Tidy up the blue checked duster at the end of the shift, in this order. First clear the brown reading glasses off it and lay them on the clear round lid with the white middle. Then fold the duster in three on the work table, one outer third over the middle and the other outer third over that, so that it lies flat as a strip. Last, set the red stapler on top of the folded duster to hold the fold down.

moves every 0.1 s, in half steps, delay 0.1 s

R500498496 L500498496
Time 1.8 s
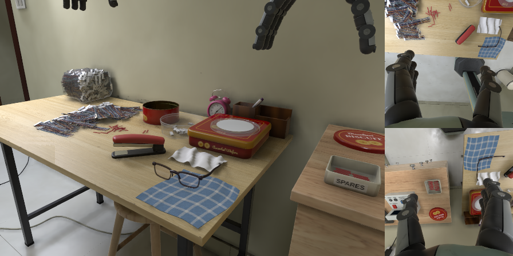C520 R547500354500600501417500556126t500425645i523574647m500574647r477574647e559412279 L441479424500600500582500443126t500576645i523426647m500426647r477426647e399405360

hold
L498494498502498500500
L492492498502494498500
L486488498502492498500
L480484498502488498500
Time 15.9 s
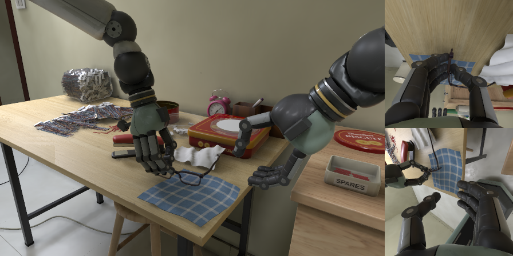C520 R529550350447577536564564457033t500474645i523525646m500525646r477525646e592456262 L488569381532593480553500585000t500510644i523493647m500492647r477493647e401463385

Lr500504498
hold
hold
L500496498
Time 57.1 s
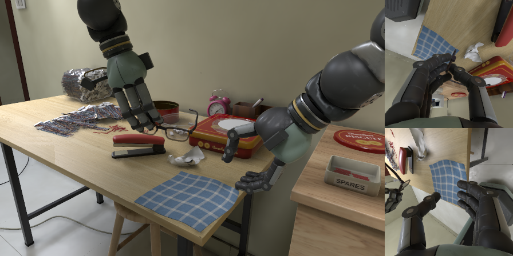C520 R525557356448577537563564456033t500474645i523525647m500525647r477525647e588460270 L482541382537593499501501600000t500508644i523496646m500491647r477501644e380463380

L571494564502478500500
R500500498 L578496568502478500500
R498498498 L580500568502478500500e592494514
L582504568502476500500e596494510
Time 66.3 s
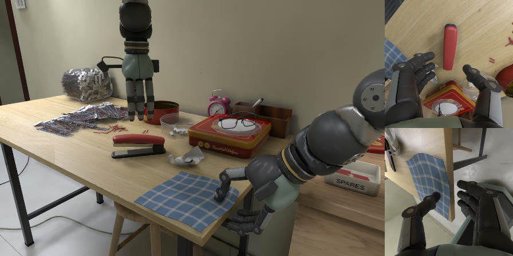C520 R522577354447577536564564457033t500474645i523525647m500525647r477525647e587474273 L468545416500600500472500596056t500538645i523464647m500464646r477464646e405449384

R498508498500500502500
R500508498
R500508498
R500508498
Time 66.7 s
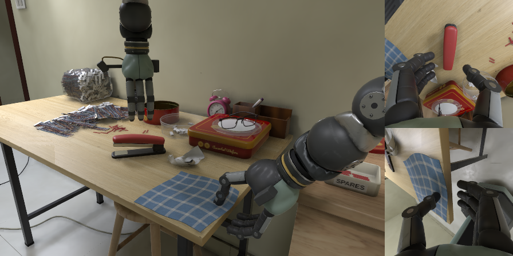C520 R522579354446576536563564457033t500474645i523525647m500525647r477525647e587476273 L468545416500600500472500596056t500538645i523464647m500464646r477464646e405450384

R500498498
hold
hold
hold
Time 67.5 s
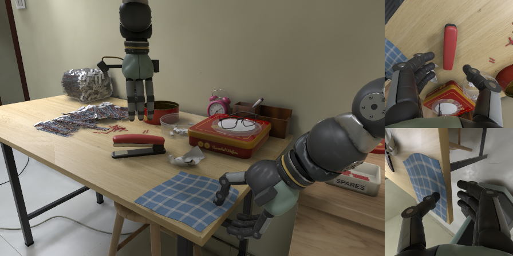C520 R522579354446576536563564457034t500473645i523525647m500525647r477525647e587476273 L468545416500600500472500596056t500538645i523464647m500464646r477464646e405450384

R514494490
R508490492
R496490502
R484494508
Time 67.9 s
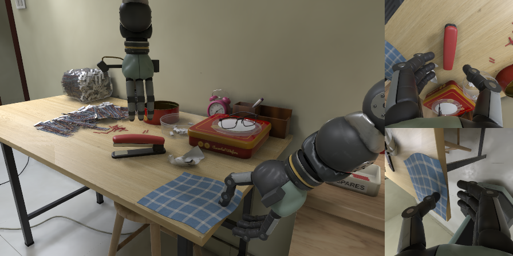C520 R525578352446576536563564457033t500473645i523525647m500525647r477525647e588475271 L468545416500600500472500596056t500538645i523464647m500464646r477464646e405450384

R480496512
R482496510
R488496504
hold
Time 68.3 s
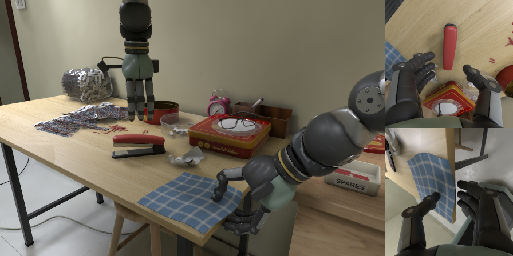C520 R521577355446576536563564457033t500473645i523525647m500525647r477525647e587476274 L468545416500600500472500596056t500538645i523464647m500464646r477464646e405450384

hold
hold
R502496498t500504500i500496500m500495500r500496500
R506492498502498498500t500507500i500493500m500492500r500493500
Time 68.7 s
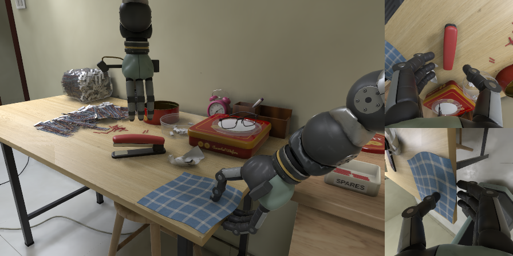C520 R521577355446576536563564457033t500474645i523525647m500525647r477525647e586476274 L468545416500600500472500596056t500538645i523464647m500464646r477464646e405450384

R506486496t500510500i500490500m500489500r500490500
R504484496500500500500t500505500i500495500m500494500r500495500
R502484496t500505500i500495500m500494500r500494500
R502484498t500502499i500499499m500498499r500499499
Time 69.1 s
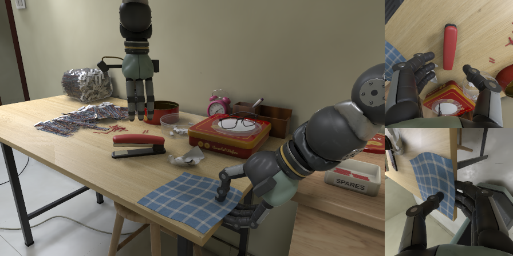C520 R522575355447577536564564458016t500481645i523517647m500516647r477517647e587474273 L468545416500600500472500596056t500538645i523464647m500464646r477464646e405450384

R500486498t500506498i500497499m500496498r500497499
R498490500t500506498i500497499m500496498r500497499
R498494498
R498496498t500498501i500500501m500501501r500500501
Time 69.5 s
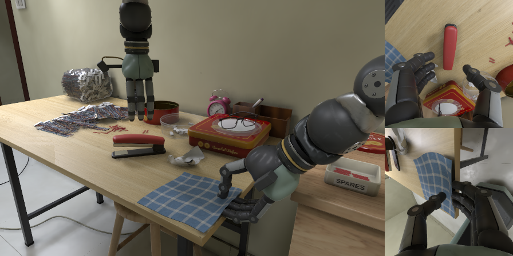C520 R522572355447577536564564458007t500486644i523514646m500512646r477514646e588472272 L468545416500600500472500596056t500538645i523464647m500464646r477464646e405450384

Rt500498501r500501501
R500498498t500503500i500499500m500499500r500498500
Rt500499501i500499500m500500501r500499500
Rt500501500i500498500m500499500r500498500
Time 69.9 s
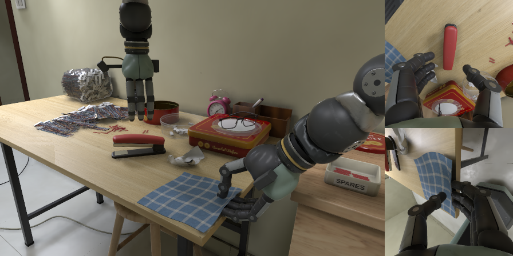C520 R522572355447577536564564458007t500487644i523513646m500512646r477513646e588472272 L468545416500600500472500596056t500538645i523464647m500464646r477464646e405450384

Rt500499501i500499500m500501500r500500501
Rr500500501
Rt500500501i500499500m500498500r500498500
Rt500504500i500495500m500495500r500494499
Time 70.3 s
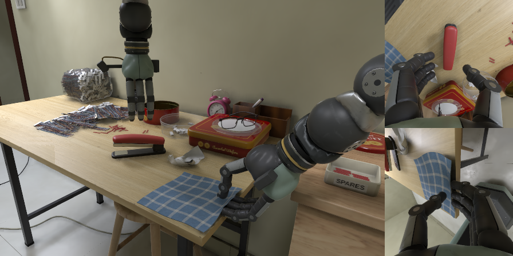C520 R522572355447577536564564458008t500486645i523512647m500512646r477513647e588472272 L468545416500600500472500596056t500538645i523464647m500464646r477464646e405450384

Rt500505500r500493499
Rt500505500i500495500m500495500
Rt500505500i500495500m500495500r500495500
Rt500505500i500495500m500495500r500495500
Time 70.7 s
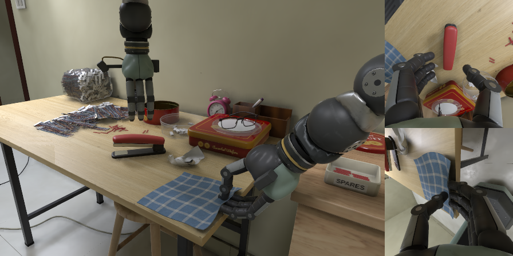C520 R522572355447577536564564458000t500490645i523507647m500508647r477506646e588472272 L468545416500600500472500596056t500538645i523464647m500464646r477464646e405450384

Rt500506499i500495500m500494499r500495500
Rt500507499i500495500m500493499r500496500
Rt500505497i500499499m500495498r500499499
Rt500506497i500499499r500499499
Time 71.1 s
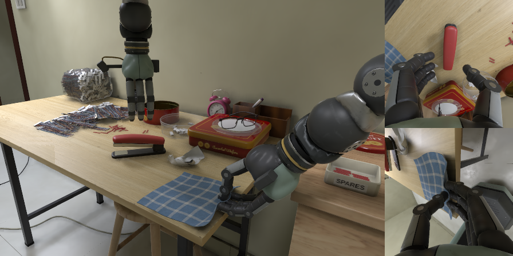C520 R522572355447577536564564458000t500490647i523502647m500508649r477501647e588472272 L468545416500600500472500596056t500538645i523464647m500464646r477464646e405450384

Rt500507497m500494497
R498498500500500498500i500499500m500494498
R496492500496502494500
R492486502492504488500
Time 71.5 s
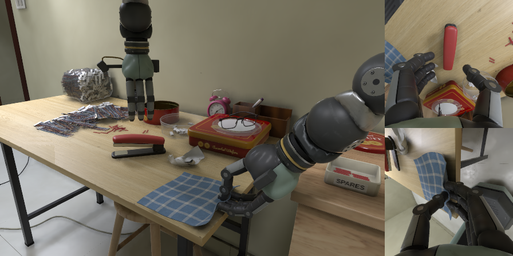C520 R522572355447577536564564458000t500491646i523502646m500508648r477501646e588472272 L468545416500600500472500596056t500538645i523464647m500464646r477464646e405450384

R488482506488504480500
R484480508481504474500
R482478512479504470500
R480480512479502470500
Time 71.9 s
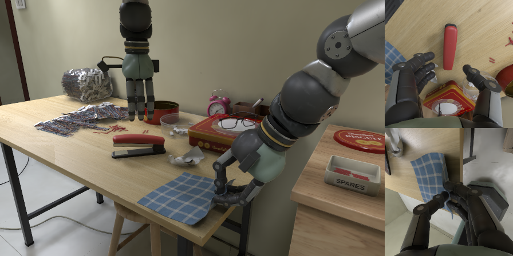C520 R519568356461588528571548449000t500491646i523501646m500508648r477501646e583465280 L468545416500600500472500596056t500538645i523464647m500464646r477464646e405450384

R480480514479500470500
R480484514477500468500
R476494515477500468500
R474502517479500470500
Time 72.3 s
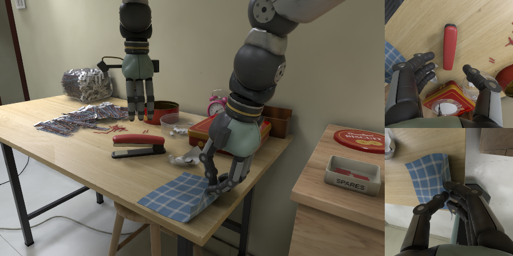C520 R515565360482598513579522443000t500492646i523501646m500509649r477501646e569456297 L468545416500600500472500596056t500538645i523464647m500464646r477464646e405450384

R478508514481500472500
R480510512483500476500
R482514510486500480500
R484518510488500482500
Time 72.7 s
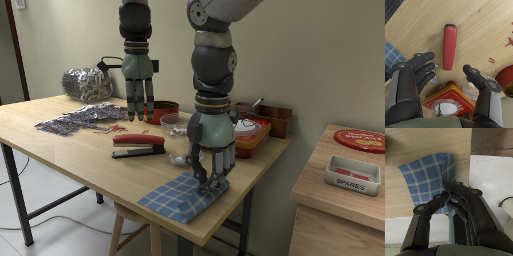C520 R510567363501600499581498441000t500492646i523501646m500509649r477501646e548455310 L468545416500600500472500596056t500538645i523464647m500464646r477464646e405449384

R486516508492500486500e435528527
R488512504494500490500e456530517
R494506500496500494500
hold
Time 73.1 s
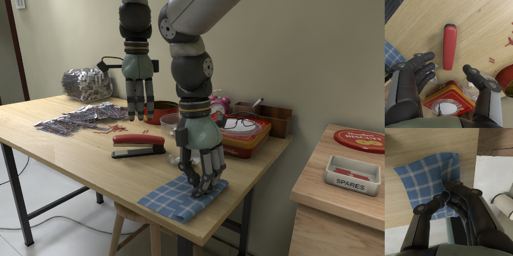C520 R508571364511599492580487442000t500492646i523501646m500509649r477501646e535460316 L468546416500600500472500596056t500538645i523464647m500464646r477464646e406449384

hold
hold
hold
hold
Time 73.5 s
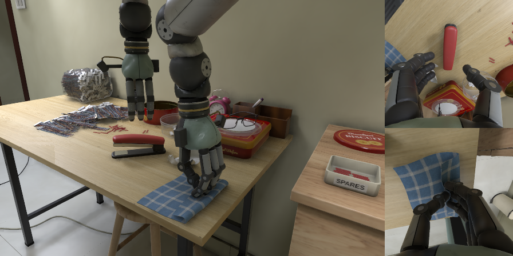C520 R508571365511599492580486442000t500492646i523501646m500509649r477501646e534460317 L468545416500600500472500596056t500538645i523464647m500464646r477464646e405450384

hold
R502498496
hold
hold
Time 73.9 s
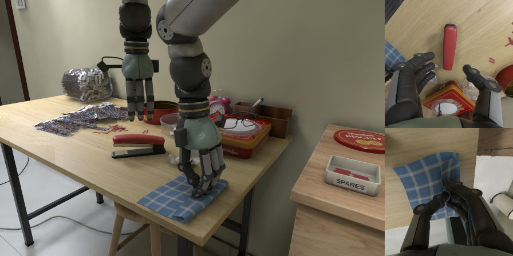C520 R508571364511599492580486442000t500492646i523501646m500509649r477501646e534460317 L468545416500600500472500596056t500538645i523464647m500464646r477464646e405450384

hold
R496500502
R490500506
R486500506
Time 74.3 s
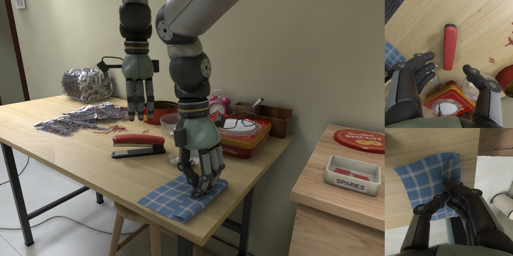C520 R507571365511599492580486442000t500492646i523501646m500509649r477501646e533460317 L468545416500600500472500596056t500538645i523464647m500464646r477464646e405450384

R488498504
R494498502
hold
hold
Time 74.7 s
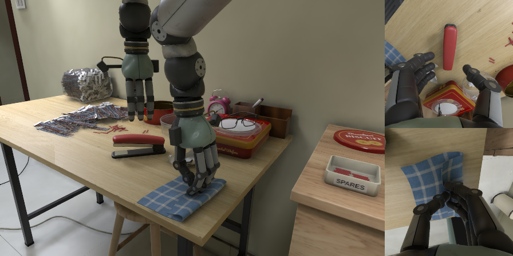C520 R505571366511599492580486442000t500492646i523501646m500509649r477501646e531461318 L468545416500600500472500596056t500538645i523464647m500464646r477464646e405450384

hold
hold
R498498498504500502500
R496496500506500506500t500502499i500503501m500495498r500503501
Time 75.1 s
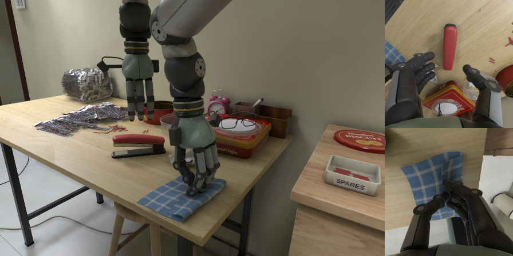C520 R505571366511599492580486442000t500492646i523501646m500509649r477501646e531461318 L468545416500600500472500596056t500538645i523464647m500464646r477464646e405450384

R496496502506500508500t500493499i500513501m500505498r500512501
R494498502504500506500t500485499i500517500m500513498r500521501
R494500502504500506500t500483499i500517500m500515498r500520500
R494500502504500506500i500514500
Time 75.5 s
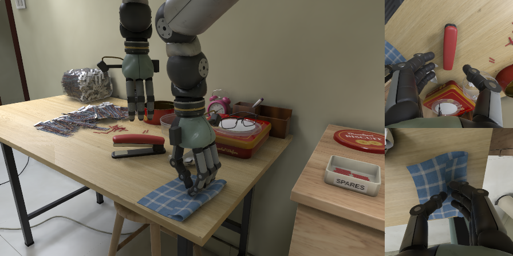C520 R504571367506600496581492441013t500484645i523513646m500515647r477514647e534461317 L468545416500600500472500596056t500538645i523464647m500464646r477464646e405450384

R494502502504500504500m500506500
R492502502504500504500t500497500
R494500502502500504500
R494500502502500504500
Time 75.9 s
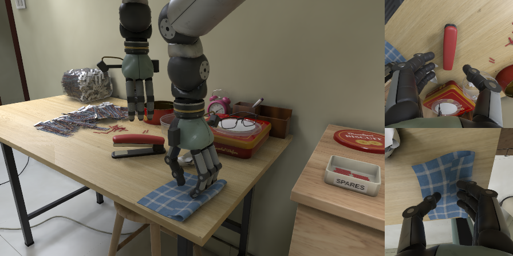C520 R502572369503600499581497441031t500475645i523524647m500524647r477524646e536461316 L468545416500600500472500596056t500538645i523464647m500464646r477464646e405450384

R494500502504500504500
R496500500504500504500
hold
R500498498
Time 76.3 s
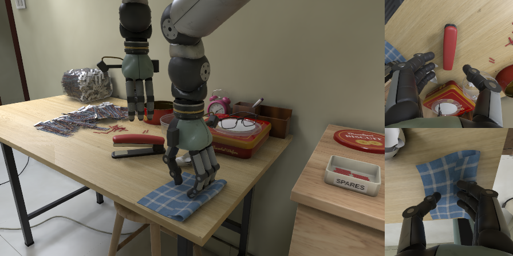C520 R501572369500600500581500441031t500475645i523524647m500524647r477524646e537462316 L468545416500600500472500596056t500538645i523464647m500464646r477464646e405450384

hold
hold
hold
R500502498
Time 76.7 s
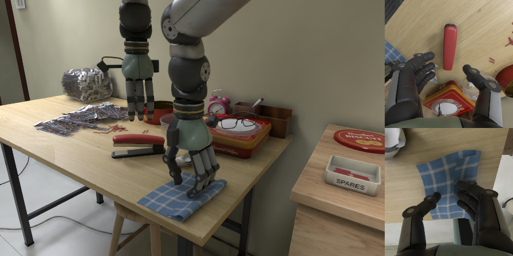C520 R501572369500600500581500441031t500475645i523524647m500524647r477524646e537462316 L468545416500600500472500596056t500538645i523464647m500464646r477464646e405450384

R500504498
R500506498
R502506498
R502506496
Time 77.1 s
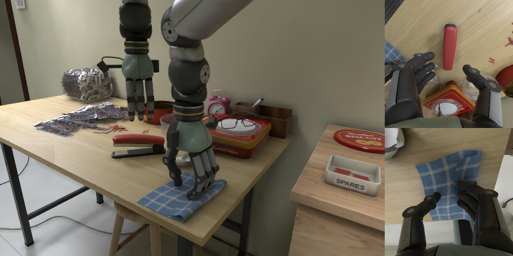C520 R501573370500600500581500441031t500475645i523524647m500524647r477524646e537463316 L468545416500600500472500596056t500538645i523464647m500464646r477464646e405450384

R500498498
R500498498
hold
hold
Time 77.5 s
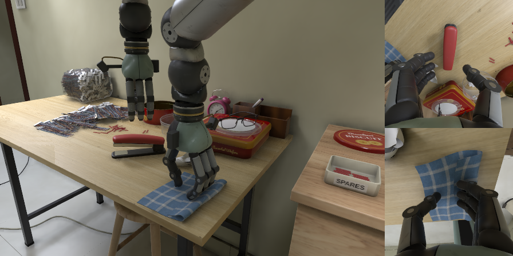C520 R501573370500600500581500441031t500475645i523524646m500524647r477524646e537463316 L468545416500600500472500596056t500538645i523464647m500464646r477464646e405450384

hold
hold
hold
R504498494500506500500
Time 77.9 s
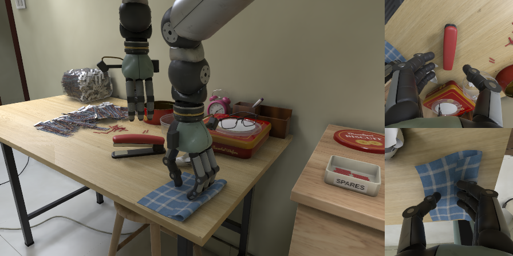C520 R501573370500600500581500441031t500475645i523524646m500524647r477524646e537463316 L468545416500600500472500596056t500538645i523464647m500464646r477464646e405450384

R508500488500514500500
R512500484500524500500
R516500484500532500500
R512500488500544500500
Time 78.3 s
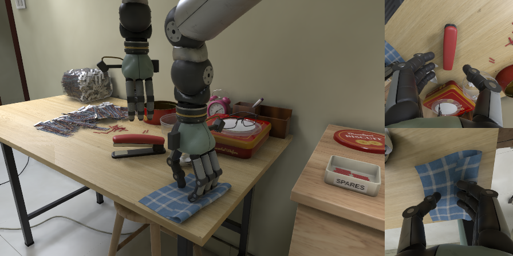C520 R503573367501600500572500431031t500475645i523524646m500523646r477524646e540464315 L468545416500600500472500596056t500538645i523464647m500464646r477464646e405450384

R504500494500556500500
R500500496500570500500
R500500498502580500500
R500500498502588500500r500500501
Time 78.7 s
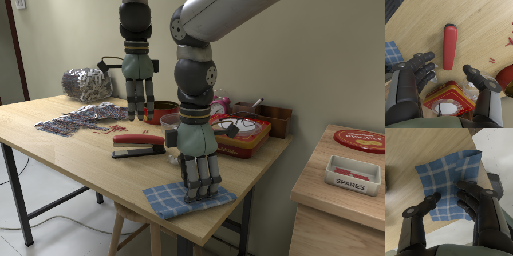C520 R504573367500600500534500406031t500475645i523524646m500524646r477524646e543467314 L468545416500600500472500596056t500538645i523464647m500464646r477464646e405450384

R500500498500588500500
R500500498500588500500
R500500500500588498500
R500500498500588498500
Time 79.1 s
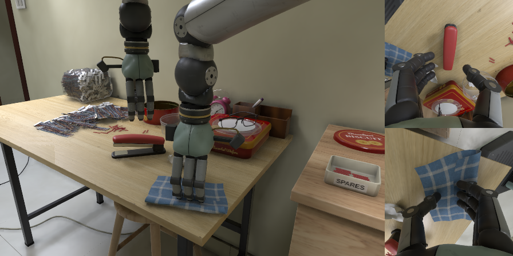C520 R504573366500600500469500405031t500475645i523524646m500524647r477524647e545473313 L468545416500600500472500596056t500538645i523464647m500464646r477464646e405450384

R498500498500590500500
R500500498500588500500
R500500498500588498500
R502500498500588498500
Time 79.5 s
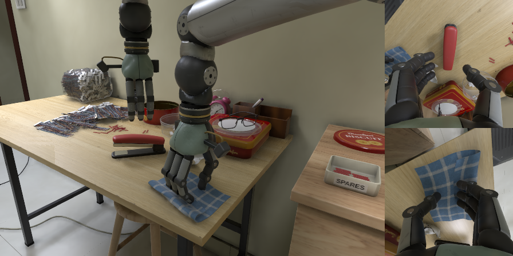C520 R504573366500600499416500445031t500475645i523524646m500524647r477524647e546479312 L468545416500600500472500596056t500538645i523464647m500464646r477464646e405450384

R500502498500586498500
R502500500500586498500r500500499
R500500498500578500500
R502500496500568500500r500501500
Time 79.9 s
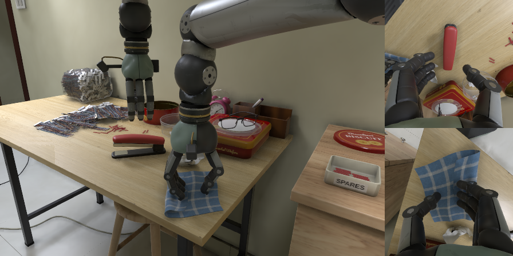C520 R504573367500600499400500507031t500475645i523524646m500524647r477523646e546483311 L468545416500600500472500596056t500538645i523464647m500464646r477464646e405450384

R510498492500552498500
R520500488500540498500
R528500481500534500500
R534500477500530500500
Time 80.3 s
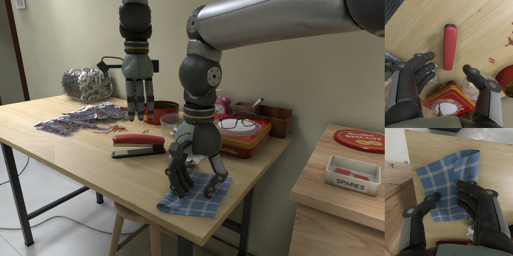C520 R507573365500600500410500543031t500475645i523524646m500524647r477524646e548486309 L468545416500600500472500596056t500538645i523464647m500464646r477464646e405450384

R535500475500524500500
R534500477500520500500
R526500483500512500500
R516500490500506500500
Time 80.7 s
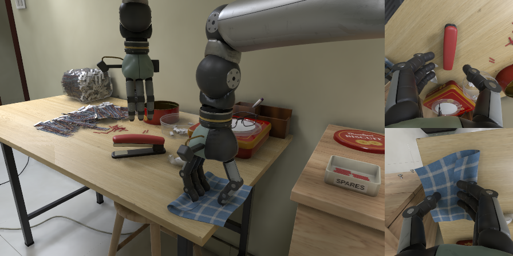C520 R514574361500600500419500559031t500475645i523524646m500524647r477524646e555488305 L468545416500600500472500596056t500538645i523464647m500464646r477464646e405450384

R508500494
hold
hold
Re496490506
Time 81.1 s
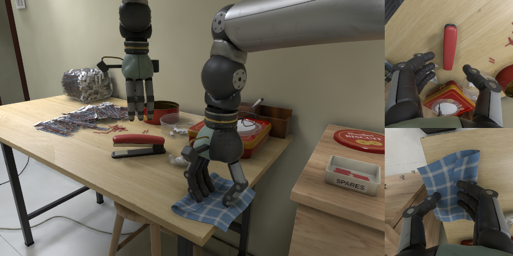C520 R515574360500600500420500560031t500475645i523524646m500524647r477524646e557488303 L468545416500600500472500596056t500538645i523464647m500464646r477464646e405450384

R500490496t500496500i500504500m500504500r500504500
R500480498t500495500i500505500m500507500r500506500e498476508
R500472498498488500500t500495500m500505500r500505500e498462510
R500470498500476500500r500502500e500454510
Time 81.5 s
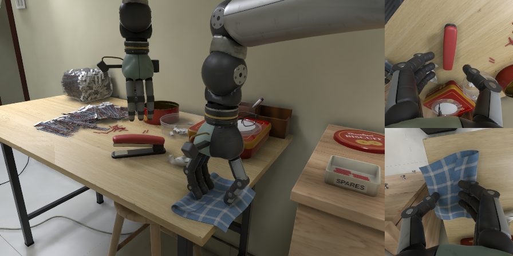C520 R515571360500600500419500559039t500472645i523527647m500528647r477528647e558485304 L468545416500600500472500596056t500538645i523464647m500464646r477464646e405450384

R500480498500460500500e496444512
R500490498500444500500e490432514
R500498496500430500500e486430516
R500500496500420502500
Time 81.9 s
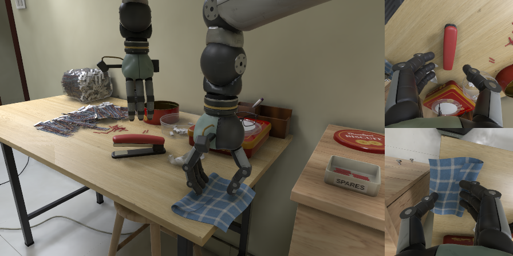C520 R515568360500600499406501534042t500469645i523529647m500529647r477529647e557472306 L468545416500600500472500596056t500538645i523464647m500464646r477464646e405450384

R502498498500414502500
R502498498500414502500e488472506
R500498498500414500500
R500498496502414500500e490486504
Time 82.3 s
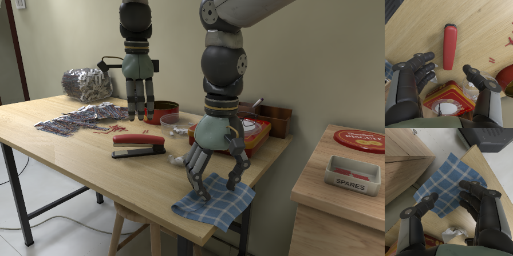C520 R515568360500600499404500472042t500469645i523529647m500529647r477529647e555463307 L468545416500600500472500596056t500538645i523464647m500464646r477464646e405450384

R500498496502414502500
R502498498500414502500
R500498498500414500500
R500500498500414500500
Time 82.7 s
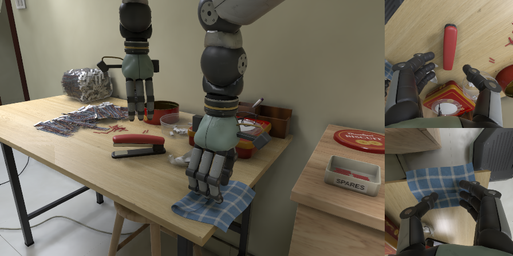C520 R515568360500600500447500415042t500469645i523529647m500529647r477529647e554459308 L468545416500600500472500596056t500538645i523464647m500464646r477464646e405450384

R500498498500414502500
R500498498500414502500
R502498498502414500500e482470504
R500498496502414500500
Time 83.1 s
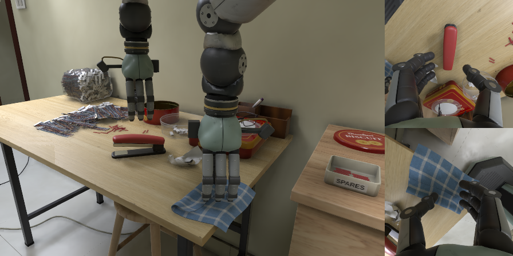C520 R515568360500600500509500400042t500469645i523529647m500529647r477529647e551454309 L468545416500600500472500596056t500538645i523464647m500464646r477464646e405450384

R500498496500424502500
R502498496500438502500
R508500498504458504500e516500492
R514500498510472510500e544514479
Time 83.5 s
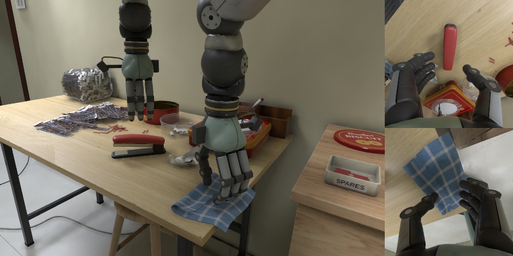C520 R515568360500600501559501419042t500469645i523529647m500529647r477529647e548449309 L468545416500600500472500596056t500538645i523464647m500464646r477464646e405450384

R524502495514476514500e561512467
R530500495516474518500
R530502495516472518500
R528504495516472520500e567528453
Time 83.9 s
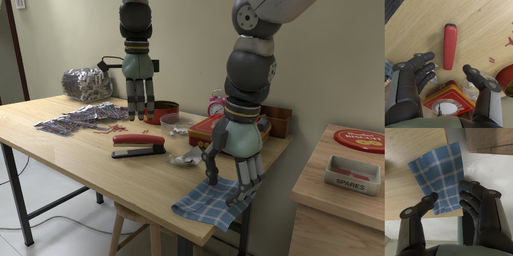C520 R521568360488599510572515433042t500469645i523529647m500529647r477529647e559450303 L468545416500600500472500596056t500538645i523464647m500464646r477464646e405450384

R526508495518476522500e573540444
R524514493521484526500e569544440
R518520490521492528500e567560435
R516526488521498532500e562570431
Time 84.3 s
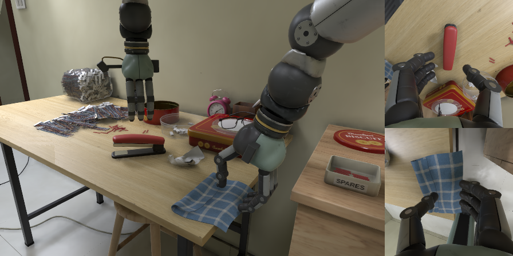C520 R525571359470593520577536448042t500469645i523529647m500529647r477529647e574457291 L468546416500600500472500596056t500538645i523464647m500464646r477464646e405450384

R514528490523500534500e551570433
R512526492521500530500e537564439
R502520498517500524500e519552464
R488512504510500516500
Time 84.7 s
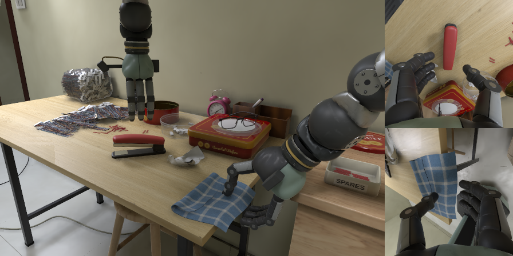C520 R528576358450580533567560456042t500469645i523529647m500529647r477529647e585471277 L468546415500600500472500596056t500538645i523464647m500464646r477464646e405450384

R480514508
R478512510502502506500
R484500508
hold
